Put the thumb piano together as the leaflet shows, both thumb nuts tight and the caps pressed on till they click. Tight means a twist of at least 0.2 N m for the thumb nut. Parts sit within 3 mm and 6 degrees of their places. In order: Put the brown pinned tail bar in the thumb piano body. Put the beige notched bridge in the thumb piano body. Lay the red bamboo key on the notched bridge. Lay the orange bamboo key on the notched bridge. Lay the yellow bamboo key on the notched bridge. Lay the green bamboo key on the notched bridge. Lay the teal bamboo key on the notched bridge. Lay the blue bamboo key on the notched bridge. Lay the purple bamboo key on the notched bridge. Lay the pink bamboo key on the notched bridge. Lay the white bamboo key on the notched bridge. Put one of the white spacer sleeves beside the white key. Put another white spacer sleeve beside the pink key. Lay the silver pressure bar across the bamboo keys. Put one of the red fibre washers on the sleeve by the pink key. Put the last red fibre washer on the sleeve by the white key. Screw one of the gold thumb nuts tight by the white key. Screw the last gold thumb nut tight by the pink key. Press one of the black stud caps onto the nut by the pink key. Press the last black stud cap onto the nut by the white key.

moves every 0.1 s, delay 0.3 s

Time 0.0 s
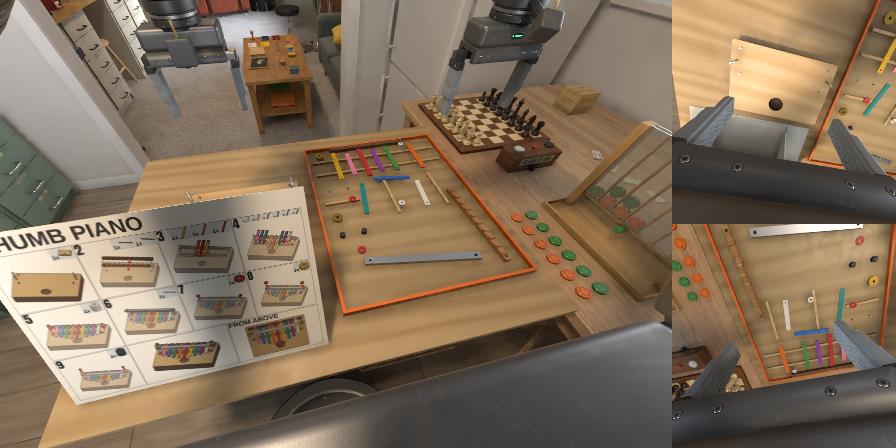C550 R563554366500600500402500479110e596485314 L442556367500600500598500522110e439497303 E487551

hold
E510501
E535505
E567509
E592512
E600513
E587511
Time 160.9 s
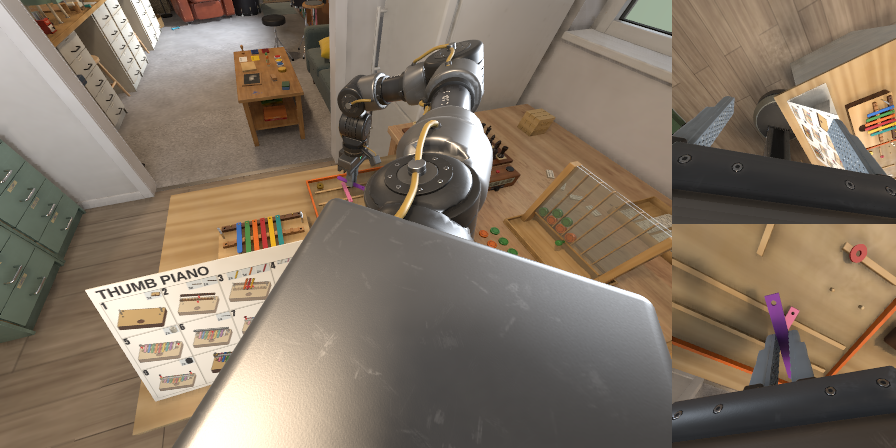C551 R513648413500600500448500414013e556550382 L358554266500600500541500591110e408496227 E434552

R484496490499481500500
R484495490500481500500
R485495490500481500500
R484495490500481500500
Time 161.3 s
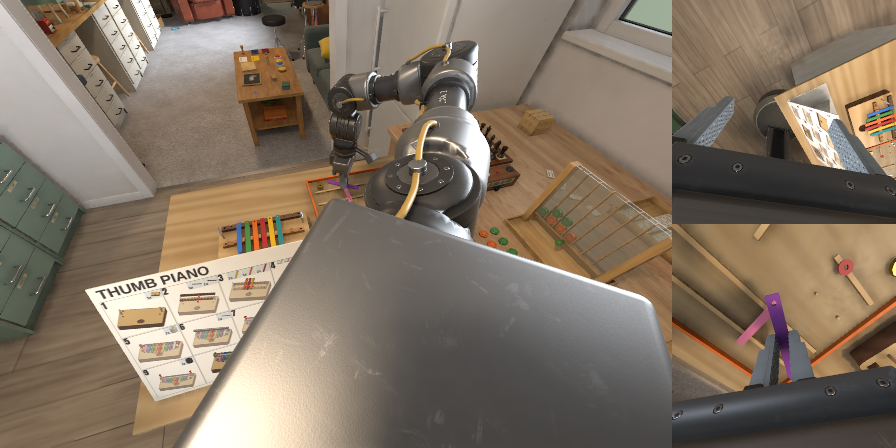C551 R506645409500600499474499403013e554550383 L358554266500600500541500591110e408496227 E434552

R484495489500481500500
R484495489500482500500
R485495489500482500500
R485496488500481500500
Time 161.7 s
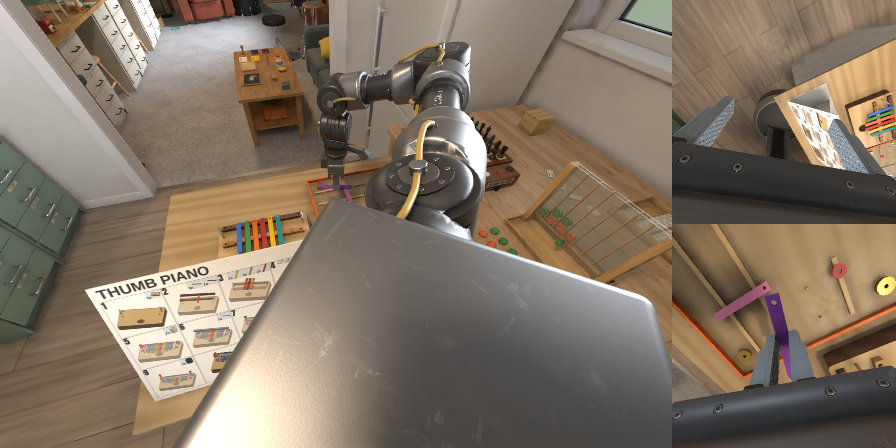C551 R500644405500600500499500400013e551551384 L358554266500600500541500591110e408496227 E434552

R486497488500482500500
R491498492500488500500
hold
hold
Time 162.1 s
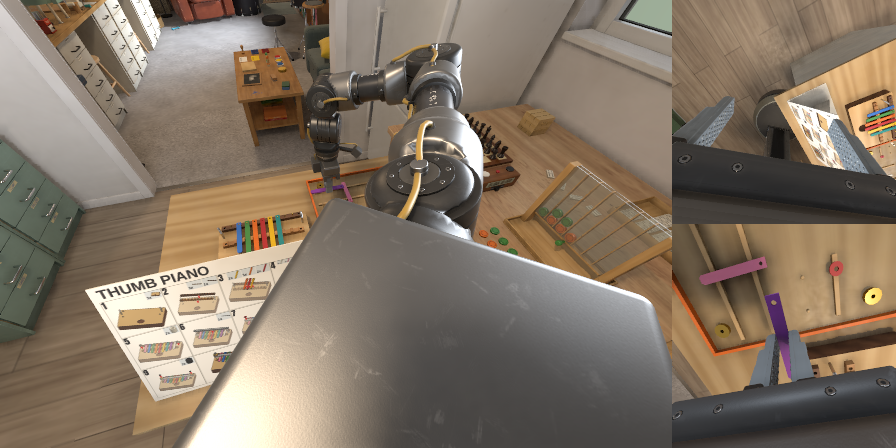C551 R493642400500600500529500404013e547551385 L358554266500600500541500591110e408496227 E434552

hold
R494499495500493500500
R488498490500485500500
R484497488500481500500e488498504
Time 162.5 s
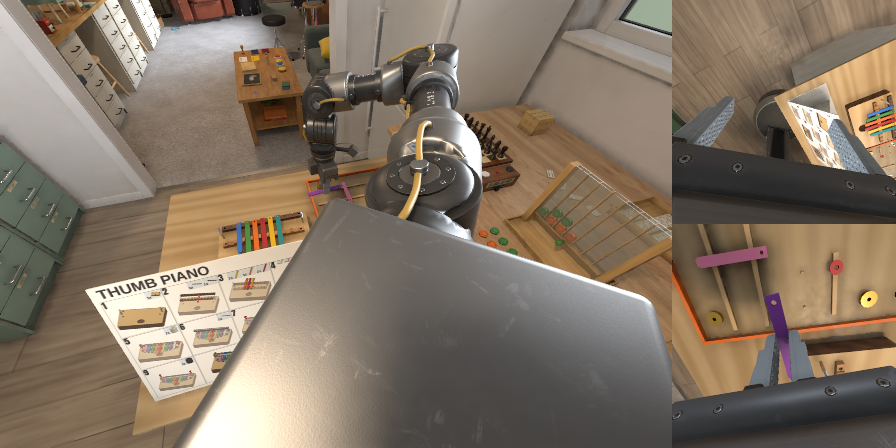C551 R491641399500600500536500407013e546552386 L358554266500600500541500591110e408496227 E434552

R484498488500481500500
R485498489500481500500
R487500488500481500500
R486500488500481500500
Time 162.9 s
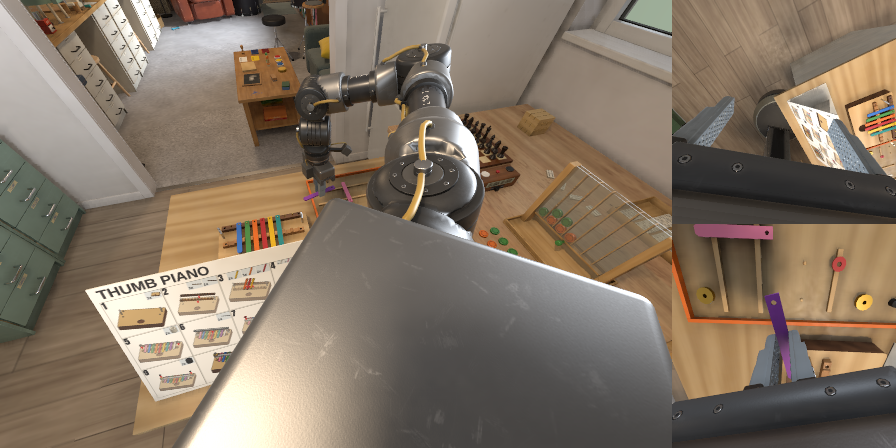C551 R486641395500600500554500416013e543552386 L358554266500600500541500591110e408496227 E434552

R486500488500481500500
R486500488500481500500
R487500487500481500500
R487500487500481500500
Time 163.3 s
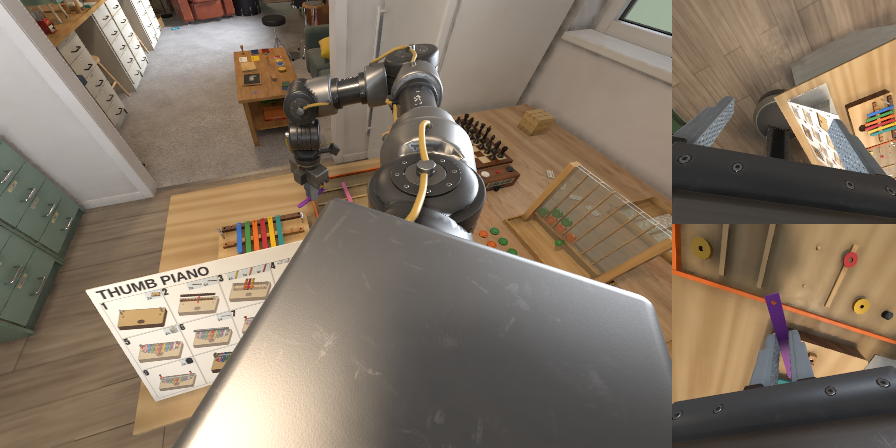C551 R480641390500600500575500434013e537552387 L358554266500600500541500591110e408496227 E434552

R487500487499481500500
R487500487499481500500
R487500488500481500500
R487500488500481500500e485498501
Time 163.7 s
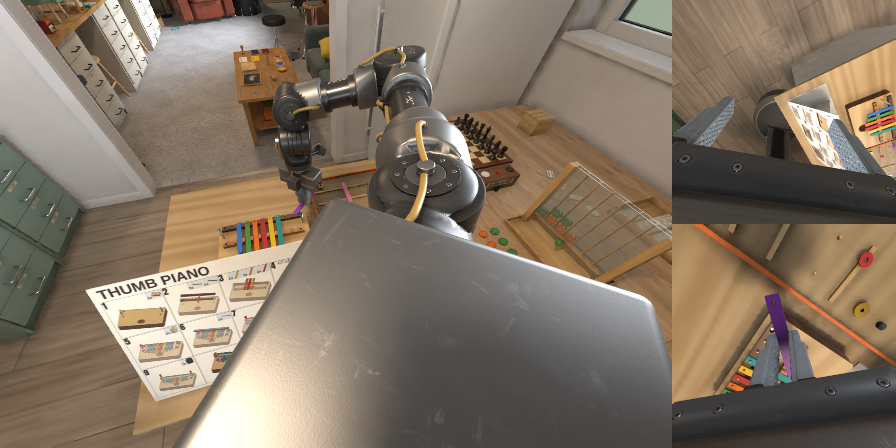C551 R475641385500600500590500457013e532553388 L358554266500600500541500591110e408496227 E434552

R487499488500481500500e484496501
R486499487500481500500e483494501
R485501487500481500500e482498500
R485504488500481500500e483500500
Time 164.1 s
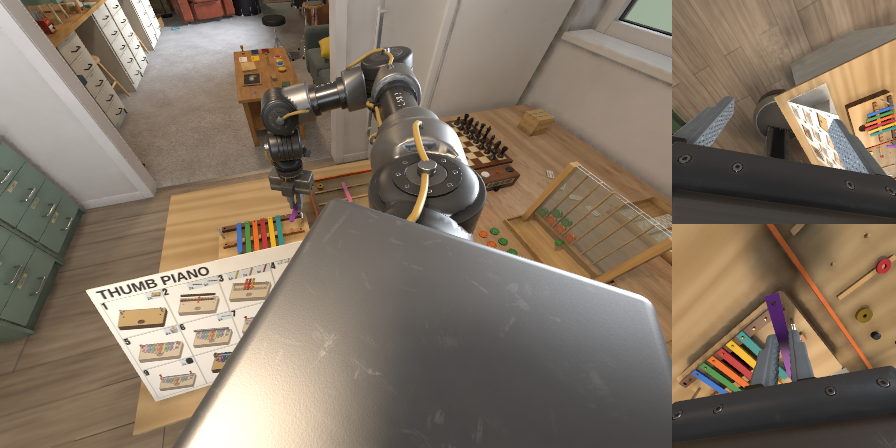C551 R469641380501600500599499484013e526554389 L358554266500600500541500591110e408497227 E434552

R487507489500482500500
R490514491500485501500
R493521493500489501500
R498522496500494500500
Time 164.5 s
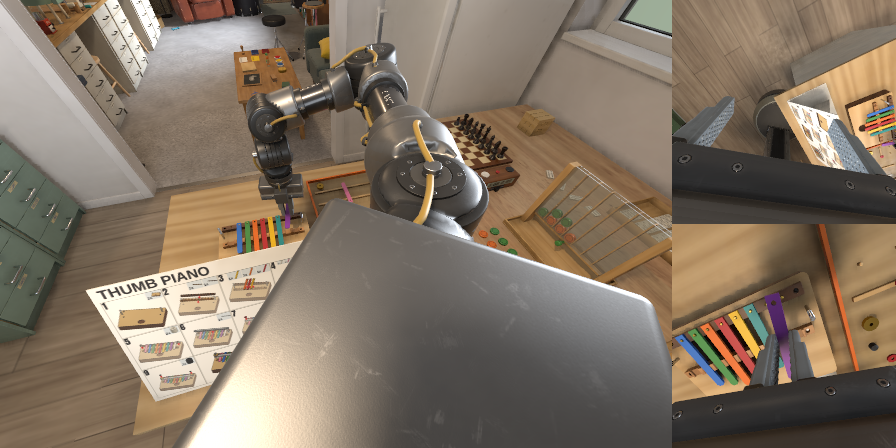C551 R463642375501600500599499512013e518552389 L358554266500600500541500591110e408496227 E434552

R499517499
R500510500
hold
hold
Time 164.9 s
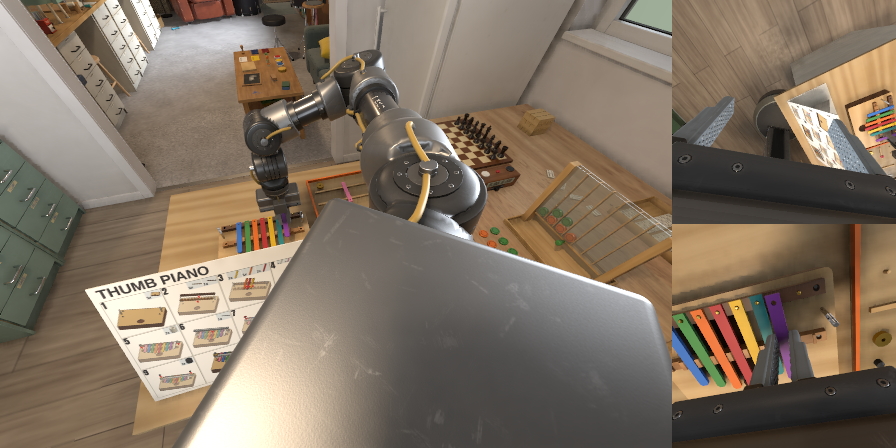C551 R461650373501600500597499525013e513556388 L358554266500600500541500591110e409496227 E434552

R500499500
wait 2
R500500500
R500501500
R501502500
hold
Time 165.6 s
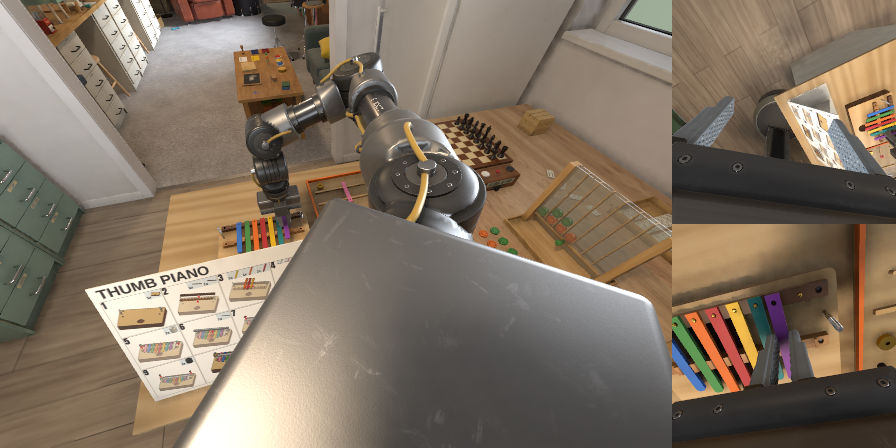C551 R461651373500600500597500525013e513557388 L358554266500600500541500591110e409496227 E434552

R500501500
R500501500
hold
hold
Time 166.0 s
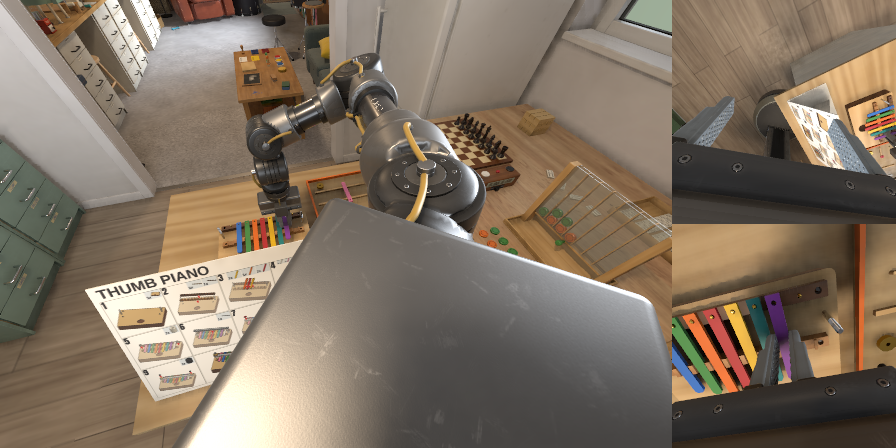C551 R461652373500600500597500525013e513557388 L358554266500600500541500591110e408496227 E434552

hold
R501499500
hold
R501499500500501500500
R501500499
hold
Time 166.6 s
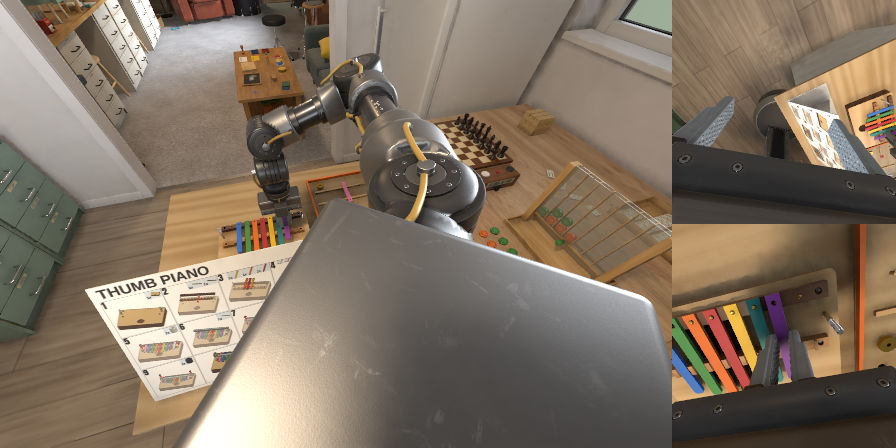C551 R461652373500600500597500525013e513557388 L358554266500600500541500591110e408496227 E434552

hold
hold
R500501500
R500502500
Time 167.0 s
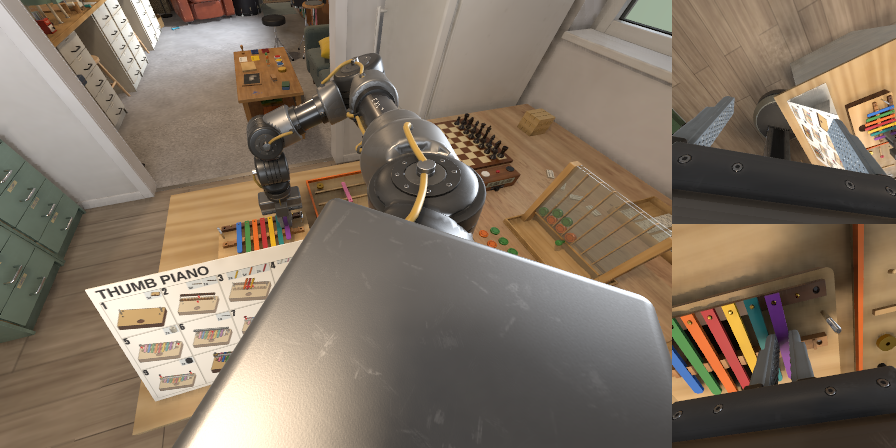C551 R461652373500600500597500524013e514557388 L358554266500600500541500591110e408496227 E434552

R500502500
R500502500
R501502499
R501502499
hold
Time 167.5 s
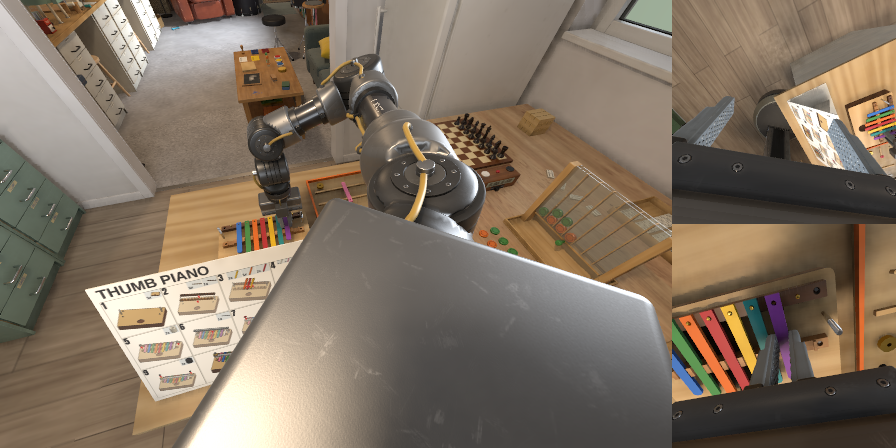C551 R461653373500600500597500524013e514558388 L358554266500600500541500591110e408496227 E434552

hold
hold
R500499500
R500498500
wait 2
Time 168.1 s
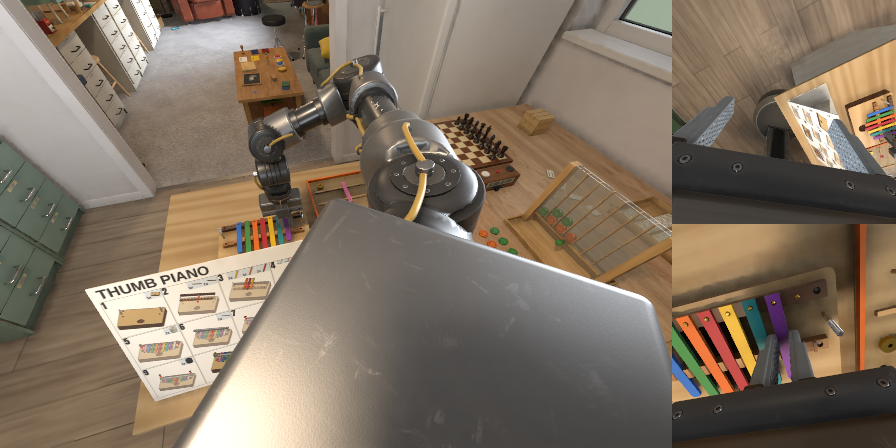C551 R462654373500600500597500524013e514558388 L358554266500600500541500591110e408496227 E434552

hold
R500500500500500500515
R500500500500500500506
hold
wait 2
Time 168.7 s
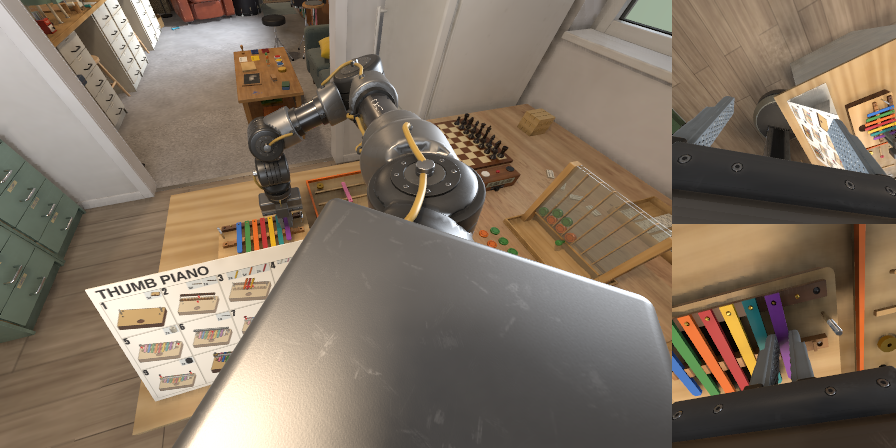C551 R462653373500600500597500524013e514558388 L358554266500600500541500591110e408496227 E434552

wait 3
R500494500
R501488500
R500486501
R500487501
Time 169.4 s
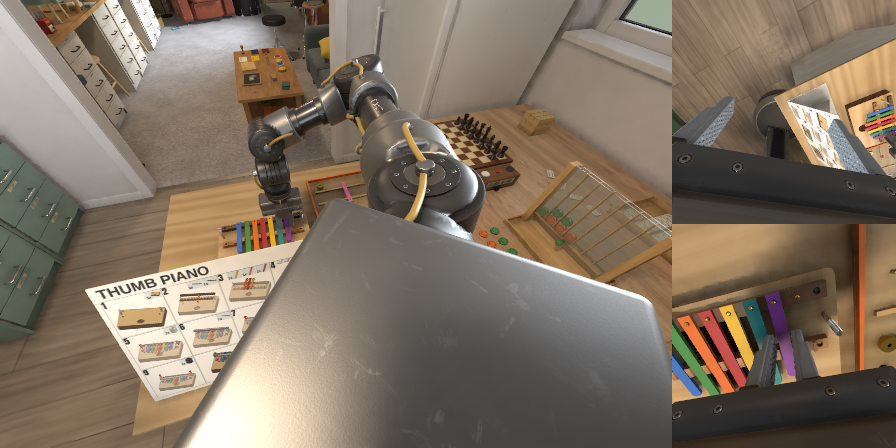C551 R462653373500600500597500524019e514558388 L358554266500600500541500591110e408496227 E434552

R500489500
R500492499
hold
hold
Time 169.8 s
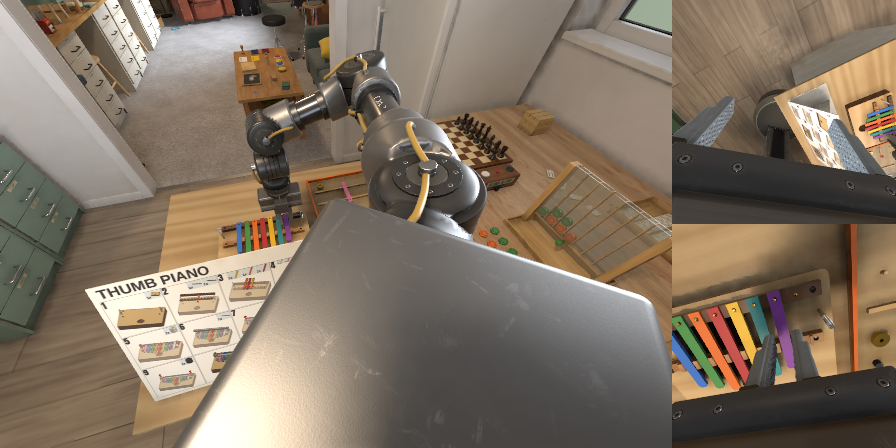C551 R462648373500600500597500524019e515556388 L358554266500600500541500591110e408496227 E434552

hold
R502491504500504500500
R505483507500509500500
R508483510500514500500e512488501
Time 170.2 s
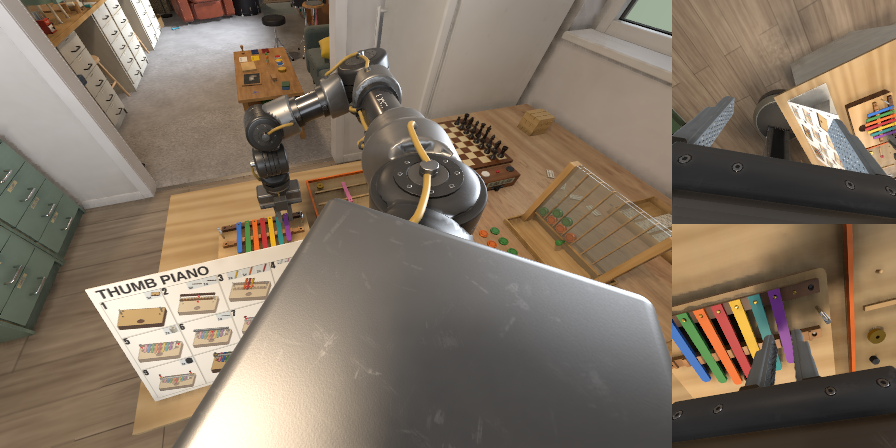C551 R462646373500600500597500524019e515555388 L358554266500600500541500591110e408496227 E434552

R509488511500517500500e512486501
R510492512500519500500
R510496511500519500500
R510499511500519500500
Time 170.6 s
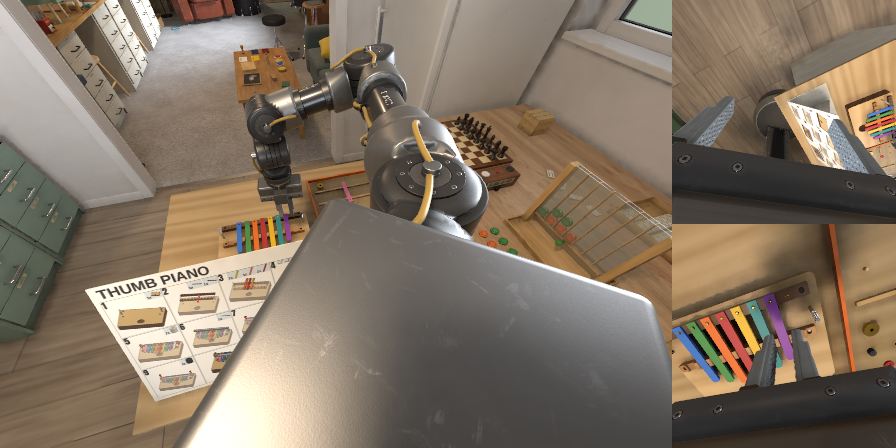C551 R464641375500600500599500513019e518552389 L358554266500600500541500591110e408496227 E434552

R509500510500519500500
R509500510500519500500
R509501510500519500500
R510502510500519500500
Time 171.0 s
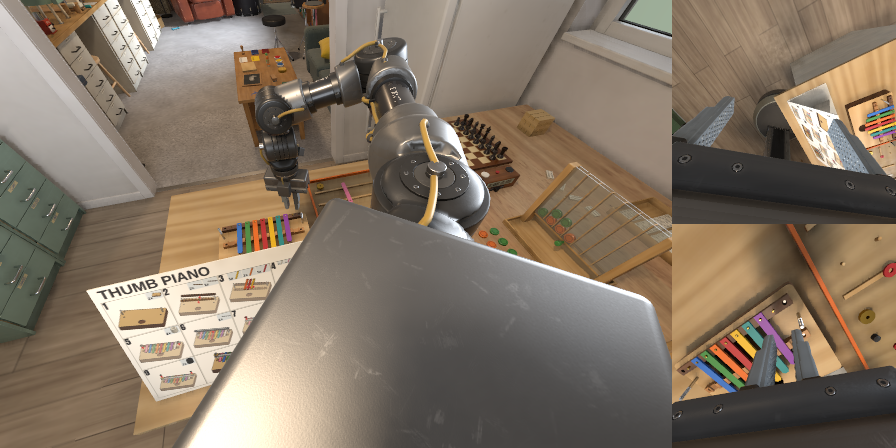C551 R468640380500600500599500486019e524551389 L358554266500600500541500591110e408497227 E434552

R510502510500519500500
R510501511500519500500
R510501510500519500500
R510501509500519500500
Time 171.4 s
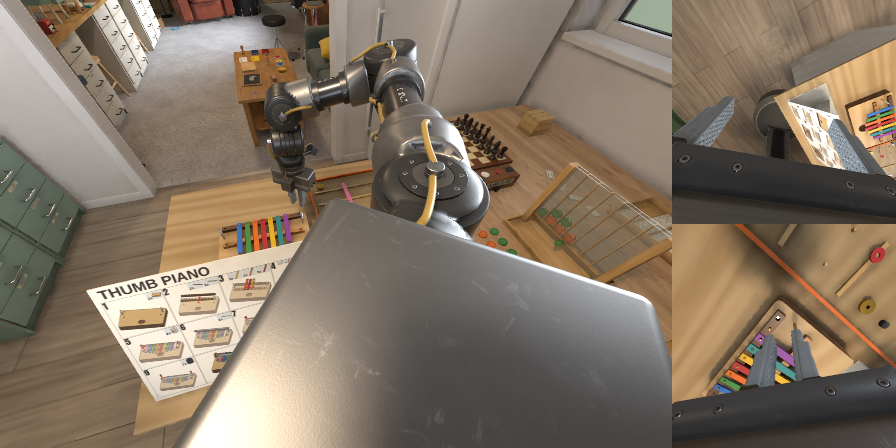C551 R471640385500600500591500459019e528551389 L358554266500600500541500591110e408497227 E434552

R511501510501519500500
R511501510501518499500
R510502510500518499500
R510502510500519500500
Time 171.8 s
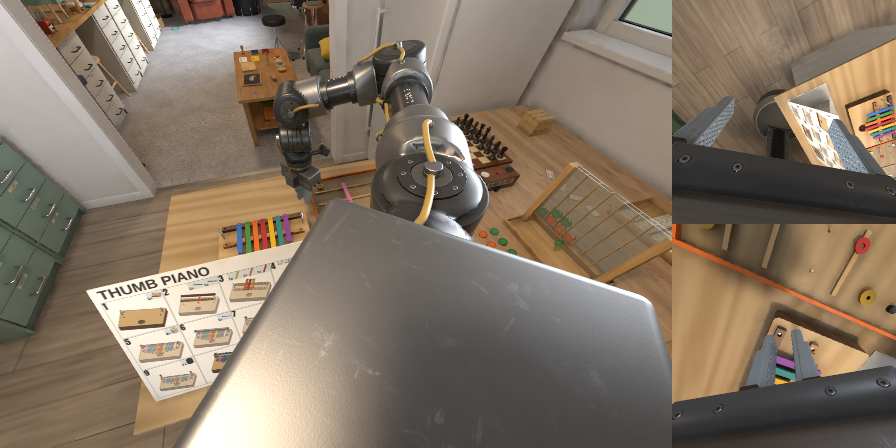C551 R475641388500600499578500438019e532551388 L358554266500600500541500591110e408497227 E434552

R510502511500519500500
R510502510500519500500
R510502510500519500500
R510503510500519500500
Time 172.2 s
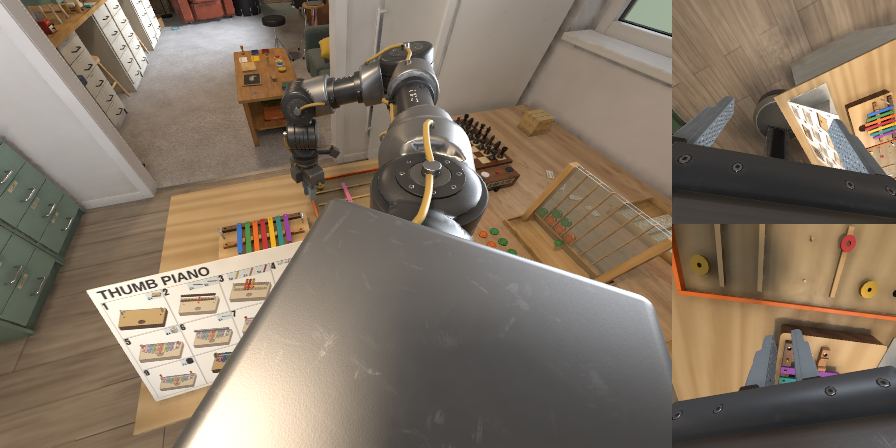C551 R480642393500600500556500417019e536552388 L358554266500600500541500591110e408497227 E434552

R510503509500519500500
R510504509500519500500
R510504509500519500505
R510504509500518500500
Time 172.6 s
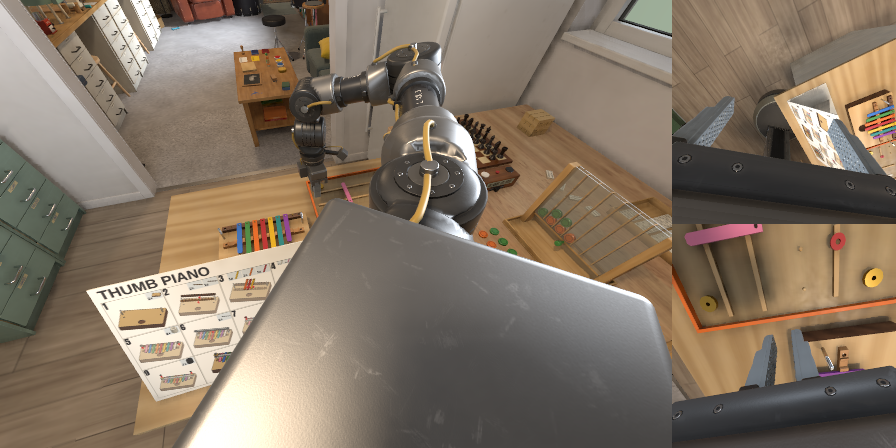C551 R484643398500600500530500405019e539552387 L358554266500600500541500591110e408497227 E434552

R510504509501518500500
R510503510501519500500
R511503510500519500500
R511503509500519500500
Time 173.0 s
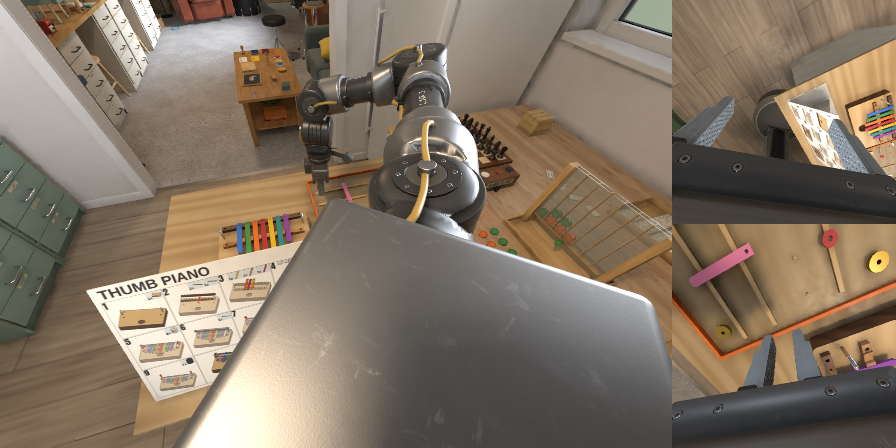C551 R489645402500600499503499400024e542552387 L358554266500600500541500591110e408497227 E434552

R511503509500519500500
R510503509500519500500
R510504509500519500500
R510504508500519500500
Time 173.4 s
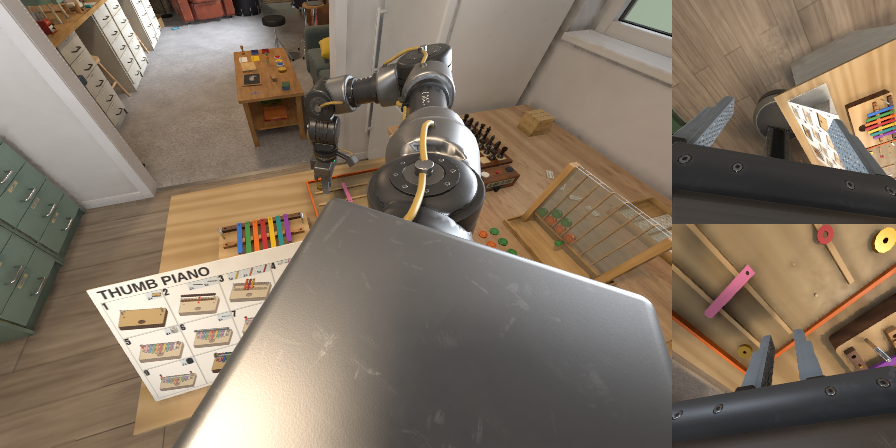C551 R493646406500600500476500403024e544552386 L358554266500600500541500591110e408497227 E434552

R510504509500519500504
R510504509501518500500
R511505509501518500500
R511505509500519500500
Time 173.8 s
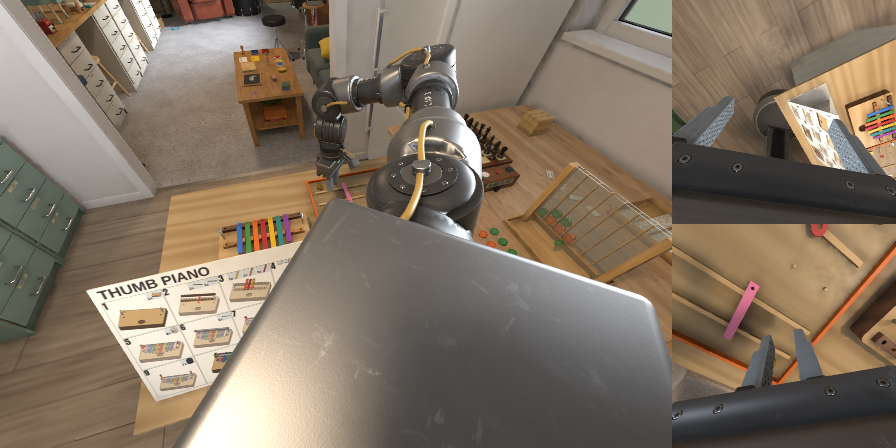C551 R497648409500600499450500413024e546552386 L358554266500600500541500591110e408497227 E434552

R511505509500519500500
R510506509500519500500
R511506509500519500500
R511506508500519500500
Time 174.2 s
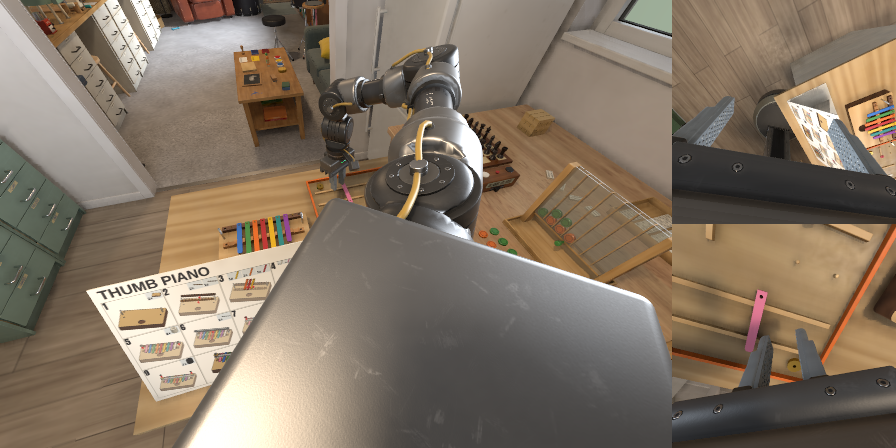C551 R501650413500600500431500427028e547552385 L358554266500600500541500591110e408497227 E434552

R511506508500518500500
R510506508501517500500
R508508507501515500500
R505511504500510500500
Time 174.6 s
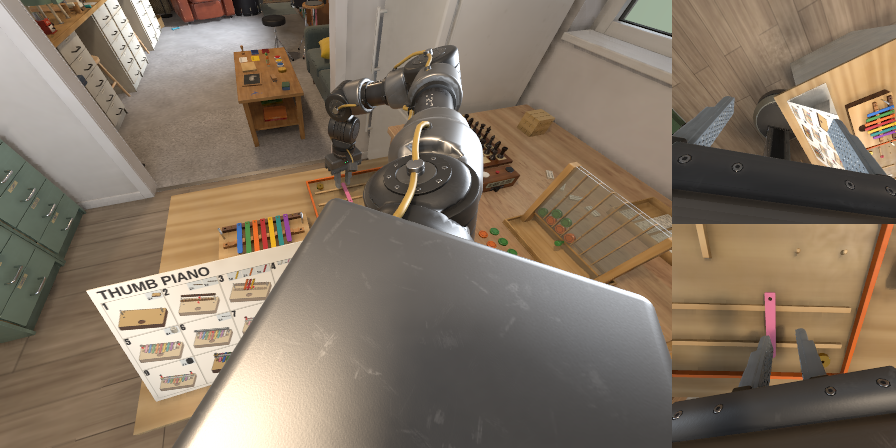C551 R506652417500600500412500453028e548553385 L358554266500600500541500591110e408497227 E434552

R501513501
R500509501500501500500
R500503500
hold
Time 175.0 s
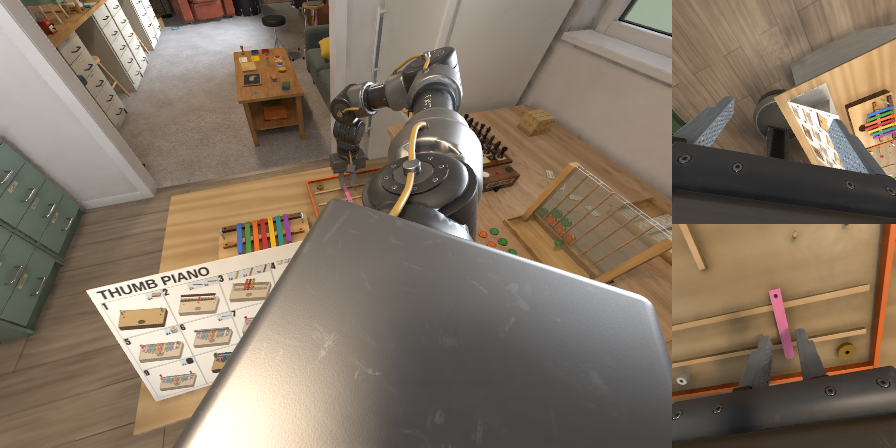C551 R509656420500600500404500472028e547554385 L358554266500600500541500591110e408497227 E434552

hold
hold
hold
R500502501
